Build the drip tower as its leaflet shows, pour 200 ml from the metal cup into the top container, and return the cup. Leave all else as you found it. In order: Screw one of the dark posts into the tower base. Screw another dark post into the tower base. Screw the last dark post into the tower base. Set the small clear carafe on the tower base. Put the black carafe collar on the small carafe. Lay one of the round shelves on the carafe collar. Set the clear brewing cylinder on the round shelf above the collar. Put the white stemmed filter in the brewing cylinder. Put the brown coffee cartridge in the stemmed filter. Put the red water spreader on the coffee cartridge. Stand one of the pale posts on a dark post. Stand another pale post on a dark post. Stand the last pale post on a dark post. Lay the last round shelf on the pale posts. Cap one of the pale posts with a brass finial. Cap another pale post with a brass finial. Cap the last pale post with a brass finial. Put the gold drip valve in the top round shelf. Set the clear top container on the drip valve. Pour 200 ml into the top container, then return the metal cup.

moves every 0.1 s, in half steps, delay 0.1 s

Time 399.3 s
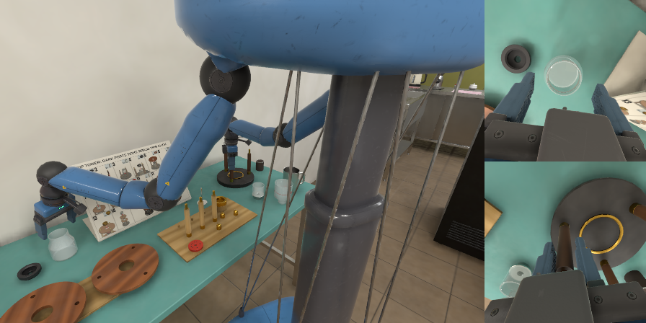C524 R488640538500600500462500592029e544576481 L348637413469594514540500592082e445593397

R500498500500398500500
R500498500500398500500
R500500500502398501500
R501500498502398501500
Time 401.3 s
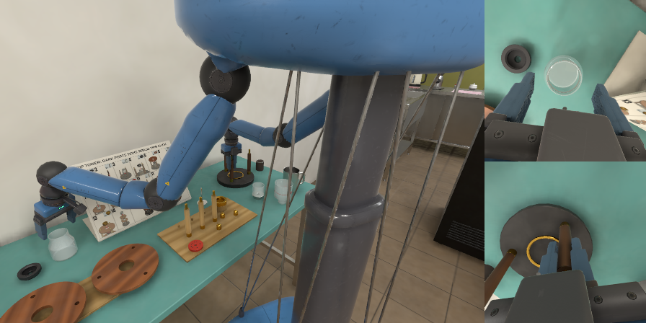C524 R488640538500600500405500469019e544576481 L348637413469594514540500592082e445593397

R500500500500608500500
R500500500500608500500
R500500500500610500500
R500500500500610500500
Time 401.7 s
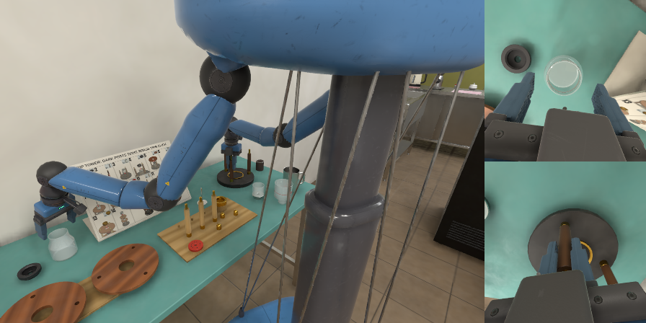C524 R488640538500600500413500549019e544576481 L348637413469594514540500592082e445593397

R499500502500608500500
R499500502500610500500
R499500502500610500500
R499500502500608500500
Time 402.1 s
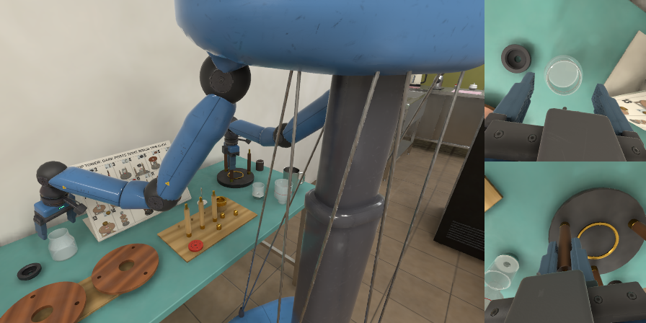C524 R488640537500600500478500598019e544576481 L348637413469594514540500592082e445593397

R499500502500610500500
R499500502500610500500
R499500502500610500500
R499500502500610500500
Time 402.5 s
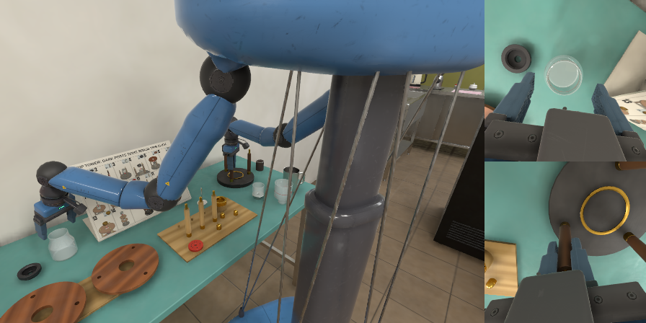C524 R488640537500600500558500582019e544576481 L348637413469594514540500592082e445593397

R499500502500608500500
R499500502500610500500
R500500504500610500500
R500500504500608500500
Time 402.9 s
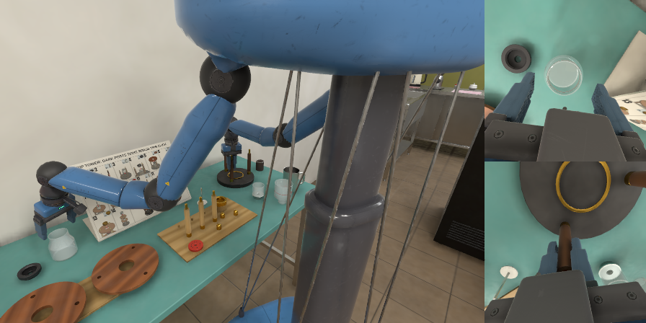C524 R488640537500600500599500512019e544576481 L348637413469594514540500592082e445593397

R501500503500608500500
R501500503500610500500
R501500503500610500500
R501500503500610500500
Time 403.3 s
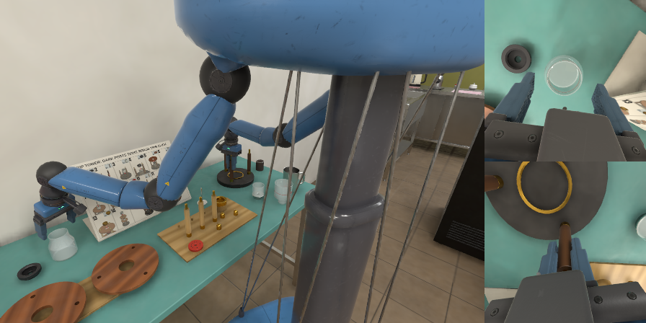C524 R488640537500600500576500434019e544576481 L348637413469594514540500592082e445593397

R501500503500610500500
R501500503500610500500
R501500503500608500500
R501500503500608500500
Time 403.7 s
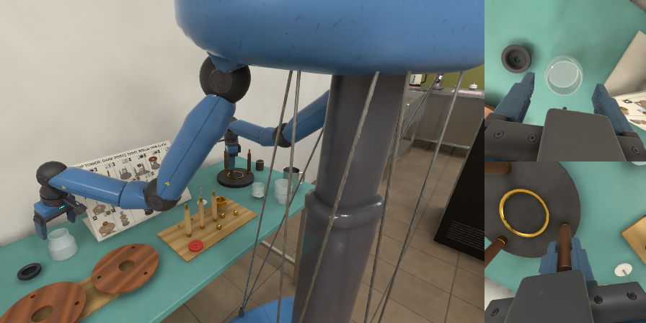C524 R488640537500600500502500400019e544576481 L348637413469594514540500592082e445593397

R501500503500602500500
R501500503500564500500
R502500501500522500500
hold
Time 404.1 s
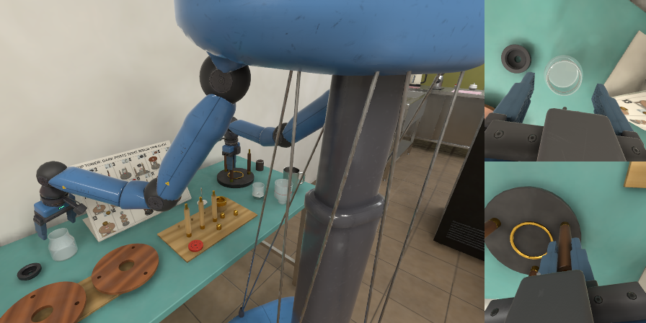C524 R488640537500600500446500416019e544576481 L348637413469594514540500592082e445593397

hold
R502500501500500500514
R502500501500500500510
hold
hold
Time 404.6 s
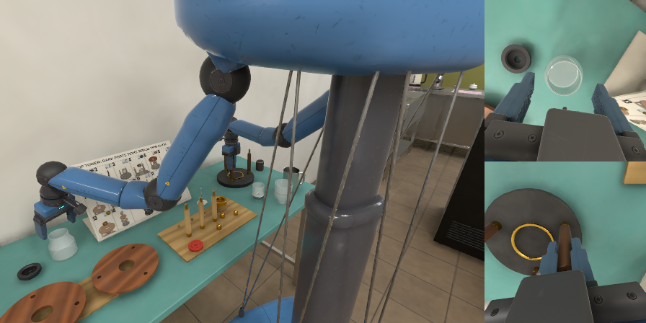C524 R488640538500600500445500416030e544576481 L348637413469594514540500592082e445593397

hold
R500500500
R500500500500492500500
R500498500500452500500
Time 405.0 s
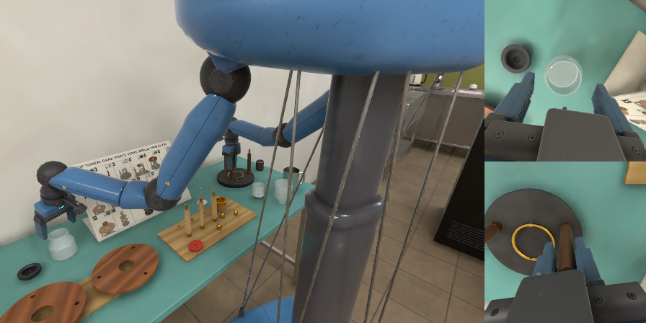C524 R488640538500600500447500415029e544576481 L348637413469594514540500592082e445593397

R500498500500412500500
R500500500500394500500
R500500500500392500500
R500498500500390500500
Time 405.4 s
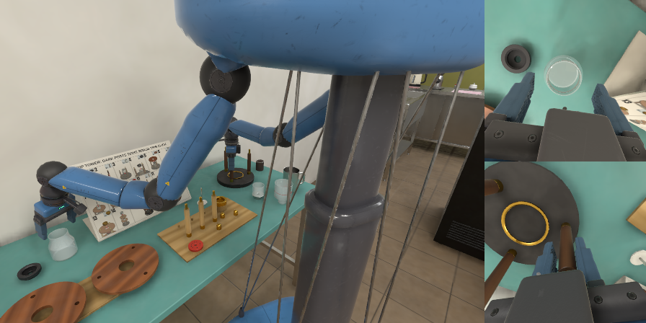C524 R488640538500600500519500402029e544576481 L348637413469594514540500592082e445593397

R500498500500390500500
R500500500500390500500
R501500498500392500500
R501500498500392500500
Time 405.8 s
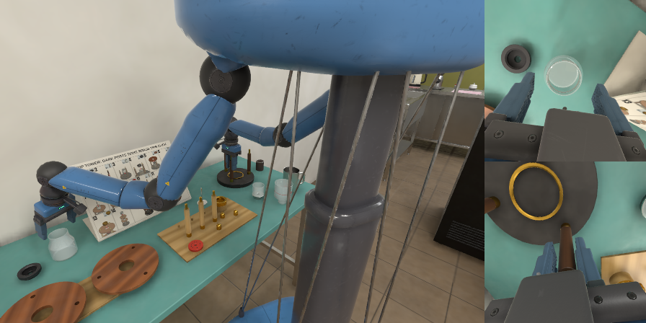C524 R488640538500600500585500448029e544576481 L348637413469594514540500592082e445593397

R500500500500392500500
R500500500500390500500
R500498500500390500500
R500498500500390500500
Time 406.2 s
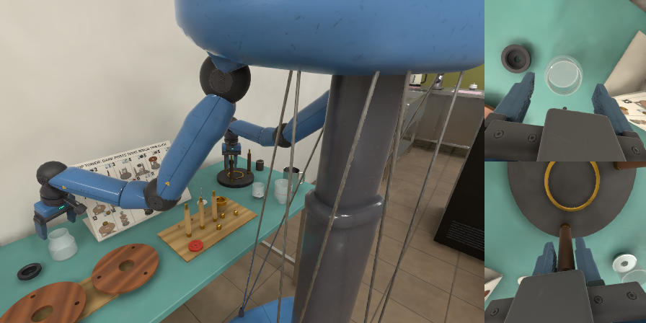C524 R488640538500600500596500529029e544576481 L348637413469594514540500592082e445593397

R500500500500392500500
R500500500500392500500
R501500498500390500500
R503500499500390500500
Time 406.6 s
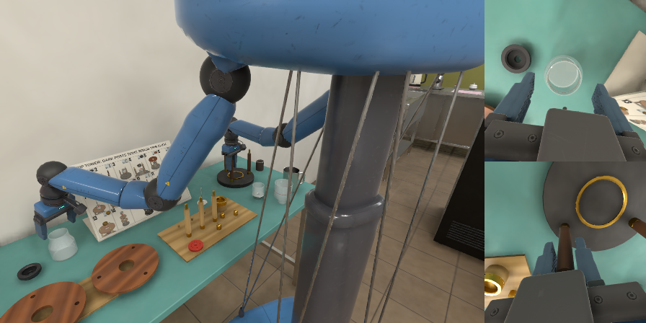C524 R488640538500600500543500590029e544576481 L348637413469594514540500592082e445593397

R502500501500392500500
R500498500501392498500
R500498500501390498500
R500500500500390500500
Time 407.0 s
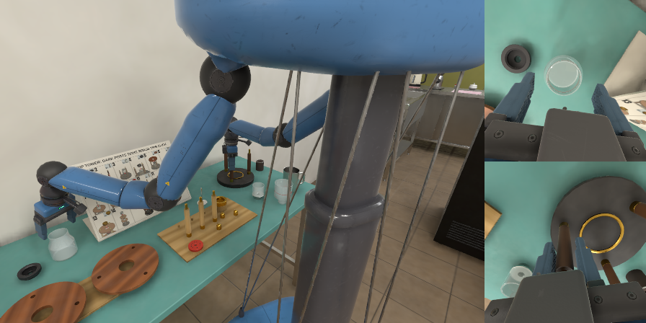C524 R488640538500600500462500593029e544576481 L348637413469594514540500592082e445593397

R500500500500390500500
R500500500500392500500
R500498500500392500500
R500498500500390500500
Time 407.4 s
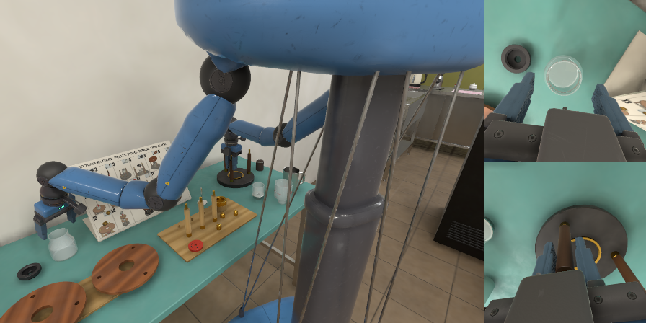C524 R488640538500600500406500534029e544576481 L348637413469594514540500592082e445593397

R501500498500390500500
R500500500500392500500
R500498500500398500500
R500498500500436500500
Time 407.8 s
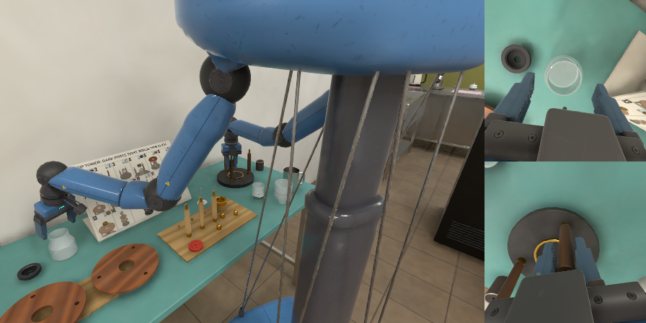C524 R488640538500600500411500455029e544576481 L348637413469594514540500592082e445593397

hold
hold
R500500500499500502471
hold
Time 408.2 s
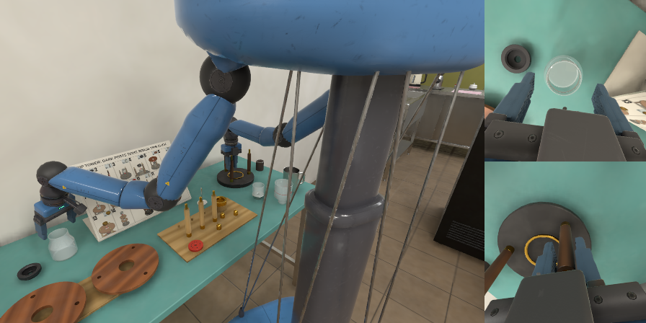C524 R488640538500600500415500447029e544576481 L348637413469594514540500592082e445593397

hold
hold
R502500501500508500500
R502500501500546500500
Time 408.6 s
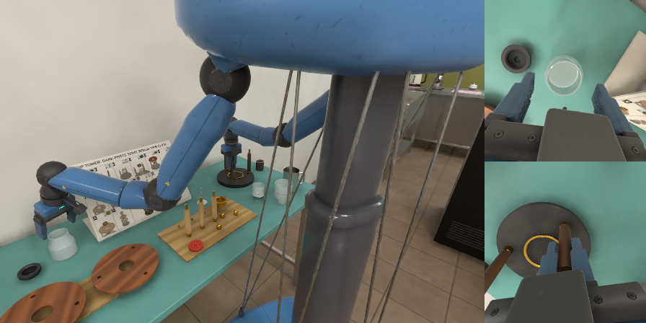C524 R488640538500600500414500449019e544576481 L348637413469594514540500592082e445593397

R502500501500588500500
R502500501500606500500
R500500500500610500500
R500500500500610500500
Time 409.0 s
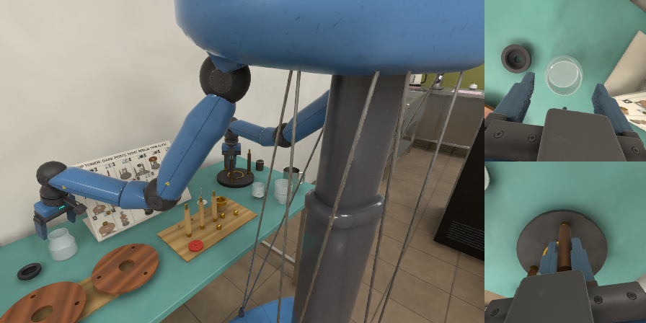C524 R488640538500600500402500520019e544576481 L348637413469594514540500592082e445593397

R500500500500608500500
R500500500500608500500
R500500500500610500500
R500500500500610500500
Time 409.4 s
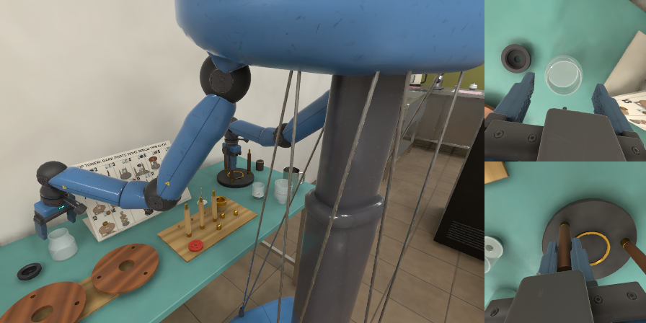C524 R488640538500600500449500586019e544576481 L348637413469594514540500592082e445593397

R499500502500610500500
R497500501500608500500
R497500501500608500500
R499500502500610500500
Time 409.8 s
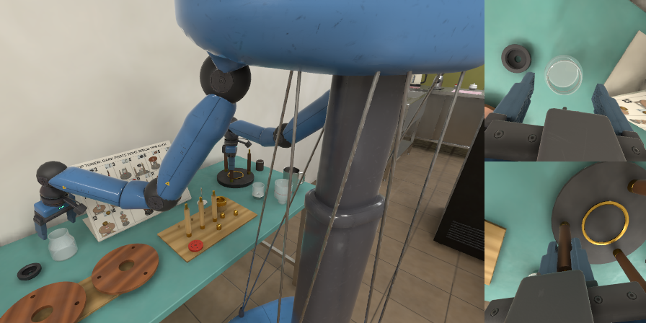C524 R488640537500600500529500596019e544576481 L348637413469594514540500592082e445593397

R498500504500610500500
R498500504500610500500
R498500504500610500500
R498500504500608500500
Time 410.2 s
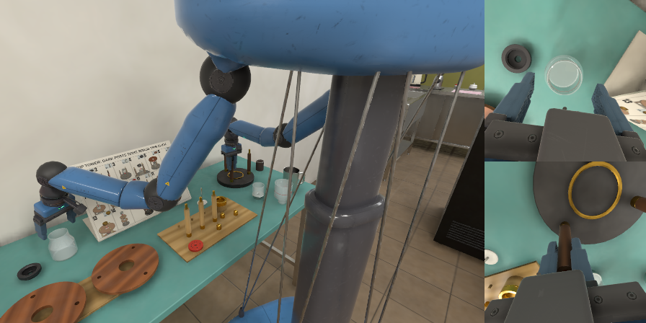C524 R488640537500600500591500542019e544576481 L348637413469594514540500592082e445593397

R498500504500608500500
R500500504500610500500
R500500504500610500500
R500500504500610500500
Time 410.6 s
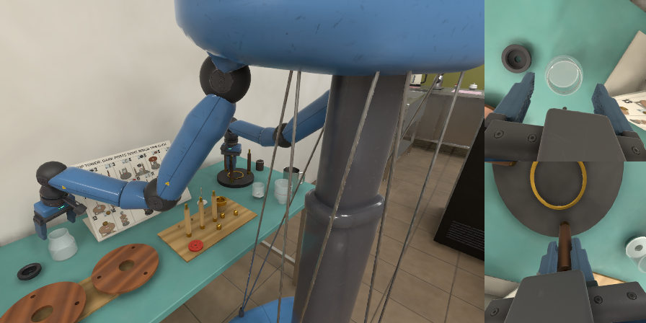C524 R488640537500600500592500461019e544576481 L348637413469594514540500592082e445593397

R500500504500610500500
R502500505500610500500
R503500503500608500500
R503500503500608500500
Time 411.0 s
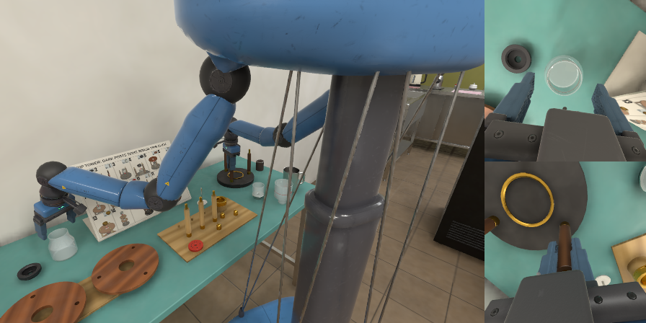C524 R488640537500600500533500406019e544576481 L348637413469594514540500592082e445593397

R503500503500610500500
R503500503500610500500
R504500502500602500500
R504500502500562500500
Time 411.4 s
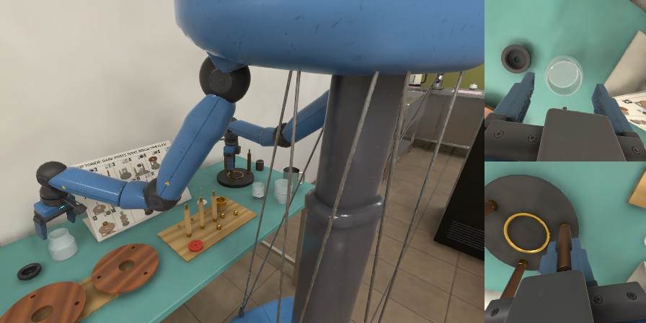C524 R488640538500600500454500411019e544576481 L348637413469594514540500592082e445593397

R502500501500522500500
hold
hold
R504500502500500500515
R504500502500500500510
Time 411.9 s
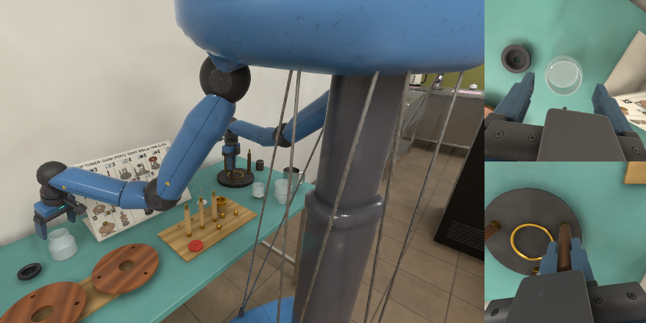C524 R488640538500600500445500416019e544576481 L348637413469594514540500592082e445593397

hold
hold
R500498500500492500500
R500498500500452500500
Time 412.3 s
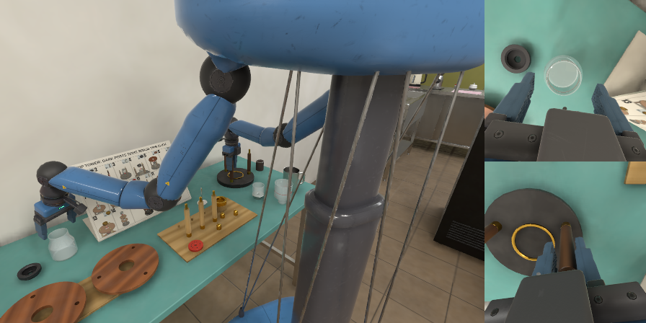C524 R488640538500600500447500415029e544576481 L348637413469594514540500592082e445593397

R498500499500412500500
R501500498500394500500
R500498500500392500500
R500500500500390500500
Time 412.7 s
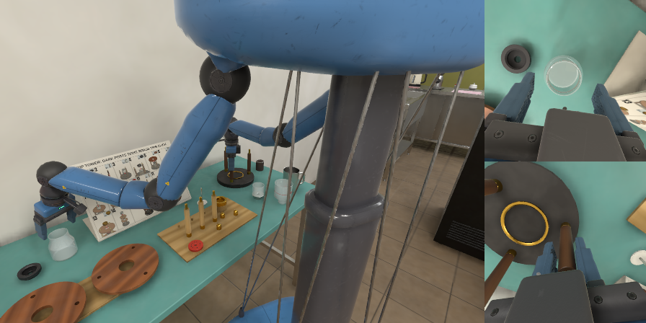C524 R488640538500600500518500402029e544576481 L348637413469594514540500592082e445593397

R500500500500390500500
R500500500500390500500
R500498500500392500500
R500498500500392500500
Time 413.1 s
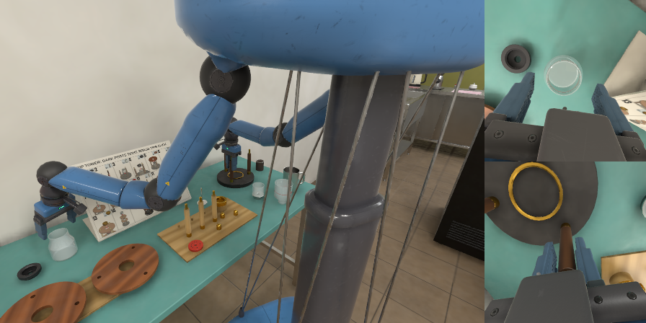C524 R488640538500600500585500448029e544575481 L348637413469594514540500592082e445593397

R501500498500390500500
R501500498500390500500
R500498500500392500500
R500498500500392500500
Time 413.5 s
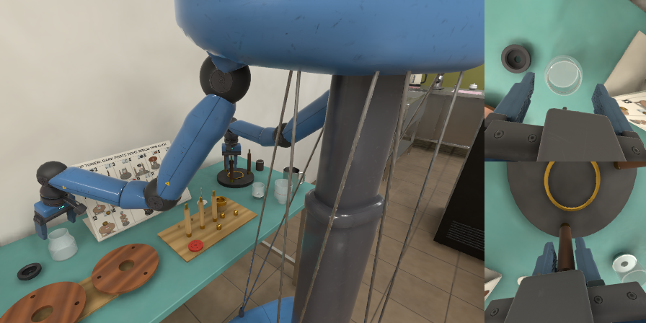C524 R488640538500600500596500528029e544576481 L348637413469594514540500592082e445593397

R500500500500390500500
R500500500500390500500
R502500501500392500500
R502500501500392500500
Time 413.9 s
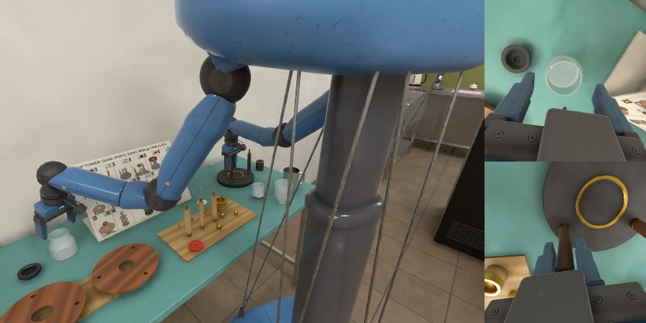C524 R488640538500600500544500590029e544576481 L348637413469594514540500592082e445593397

R501500498500390500500
R500498500500390500500
R500498500500390500500
R500500500500390500500
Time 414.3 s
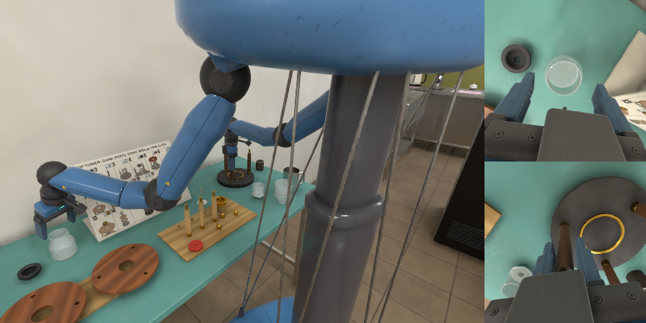C524 R488640538500600500462500593029e544576481 L348637413469594514540500592082e445593397

R501500498500390500500
R500498500500390500500
R500500500500392500500
R500500500502392501500
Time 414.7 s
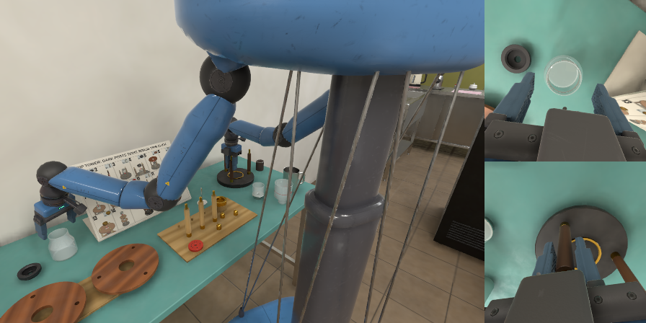C524 R488640538500600500406500534029e544575481 L348637413469594514540500592082e445593397

R500500500502390501500
R500498500500390500500
R501498498500398500500
R500500500500438500500
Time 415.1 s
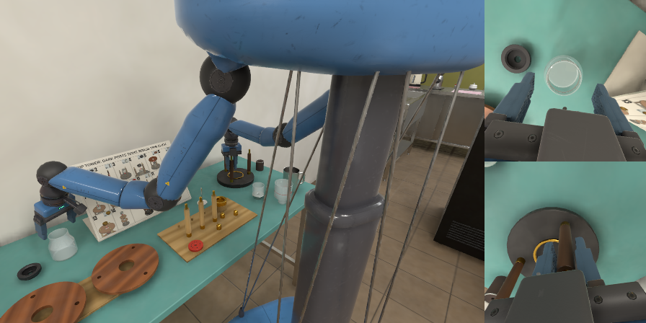C524 R488640538500600500411500455029e544576481 L348637413469594514540500592082e445593397

R500500500500478500500
hold
R503500499500502500471
hold
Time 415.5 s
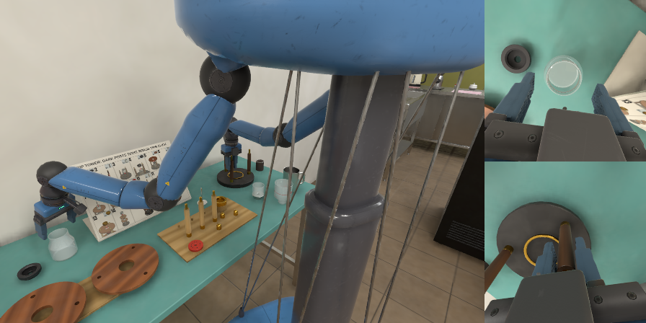C524 R488640538500600500415500447029e544576481 L348637413469594514540500592082e445593397

R500500500500500500500
hold
hold
hold
R502500501500508500500
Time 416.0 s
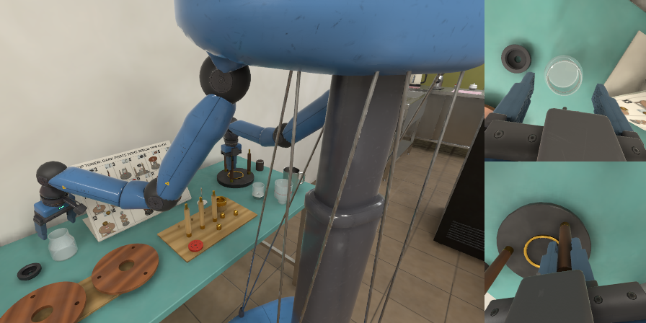C524 R488640538500600500415500447019e544576481 L348637413469594514540500592082e445593397

R502500501500546500500
R502500501500588500500
R500500500500606500500
R500500500500610500500
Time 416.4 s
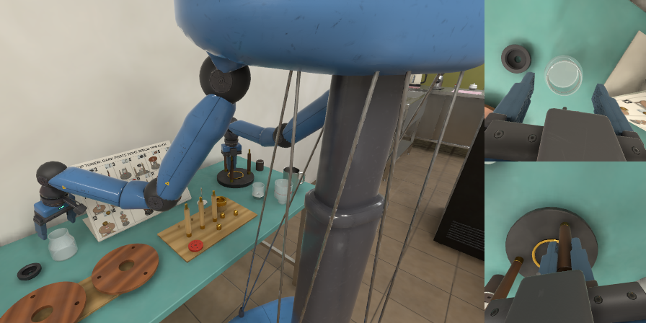C524 R488640538500600500401500489019e544576481 L348637413469594514540500592082e445593397

R500500500500610500500
R500500500500610500500
R499500502500608500500
R499500502500608500500
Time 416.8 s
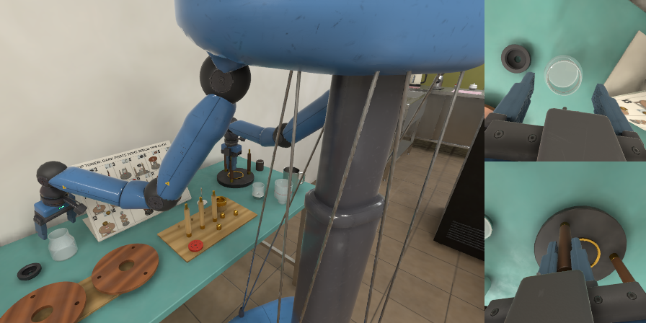C524 R488640538500600500425500567019e544576481 L348637413469594514540500592082e445593397

R499500502500608500500
R499500502500610500500
R499500502500610500500
R499500502500610500500
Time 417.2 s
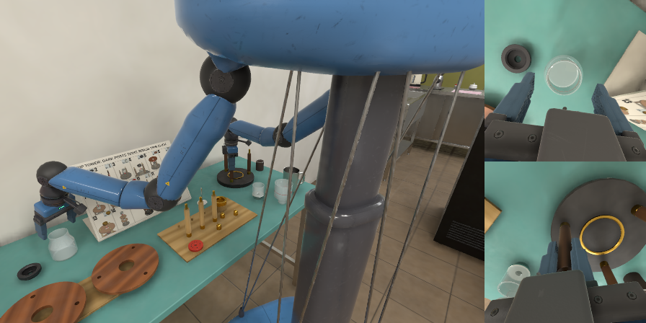C524 R488640537500600500499500600019e544576481 L348637413469594514540500592082e445593397

R499500502500610500500
R499500502500608500500
R499500502500608500500
R499500502500610500500
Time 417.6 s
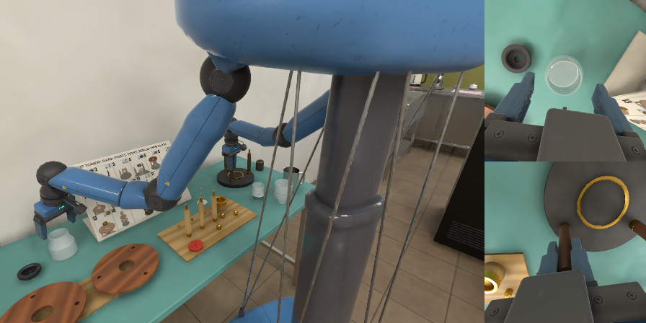C524 R488641537500600500573500568019e544576481 L348637413469594514540500592082e445593397

R501500503500610500500
R501500503500608500500
R501500503500610500500
R501500503500610500500
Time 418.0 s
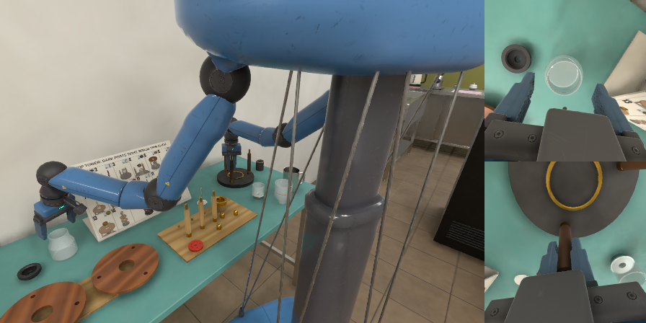C524 R488641537500600500600500492019e544576481 L348637413469594514540500592082e445593397

R501500503500610500500
R501500503500610500500
R501500503500610500500
R501500503500608500500
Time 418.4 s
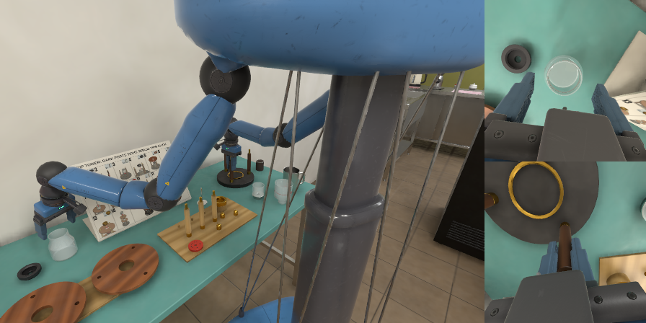C524 R488641537500600500560500420019e544576481 L348637413469594514540500592082e445593397

R501500503500610500500
R501500503500610500500
R501500503500610500500
R501500503500602500500
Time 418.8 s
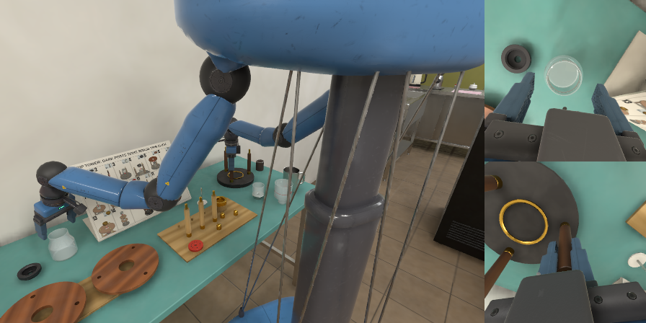C524 R488641537500600500481500402019e544576481 L348637413469594514540500592082e445593397

R501500503500562500500
R502500501500522500500
hold
hold
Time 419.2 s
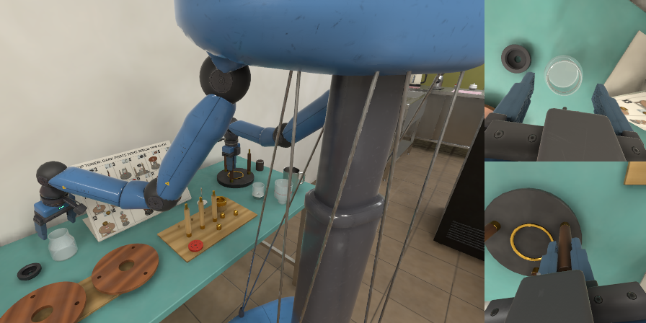C524 R488641537500600500445500416019e544576481 L348637413469594514540500592082e445593397

R502500501500498500514
R502500501500498500510
hold
hold
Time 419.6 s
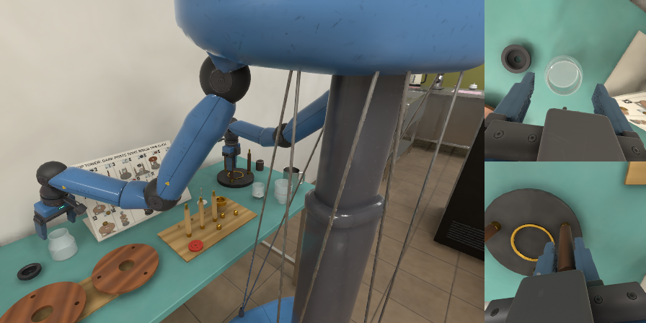C524 R488641538500600500446500416033e544576481 L348637413469594514540500592082e445593397

R500498500500492500500
R500498500500454500500
R500500500500412500500
R500500500500394500500
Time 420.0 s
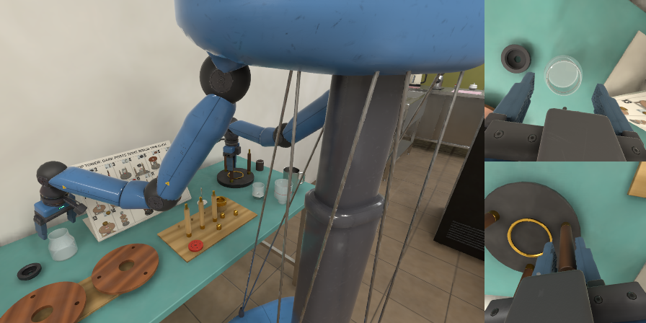C524 R488641538500600500478500403029e544576481 L348637413469594514540500592082e445593397

R500498500500392500500
R500498500500392500500
R500500500500390500500
R500500500500390500500
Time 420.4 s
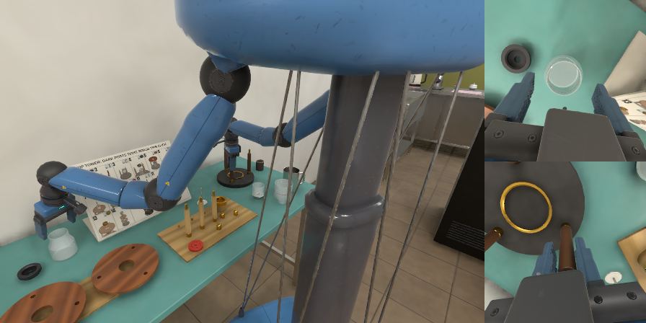C524 R488641538500600500557500418029e544576481 L348637413469594514540500592082e445593397

R500500500500392500500
R500498500500390500500
R501498498500390500500
R501500498500392500500
